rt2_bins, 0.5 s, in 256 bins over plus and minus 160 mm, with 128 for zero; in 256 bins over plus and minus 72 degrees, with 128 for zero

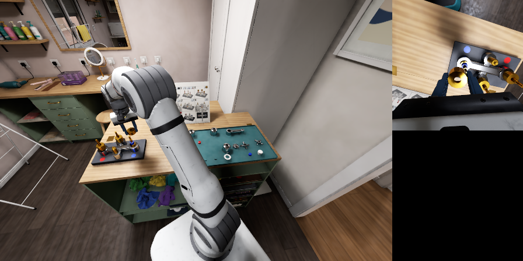R 622 137 172, -1 -1 -100, 4 100 -1, 39. Base. Head -31 43. Camera -5 107 657, 63 -38 -68, -51 -86 0

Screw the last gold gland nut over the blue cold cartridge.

0 134 142 121 128 128 131 185 128 128 128 128 128
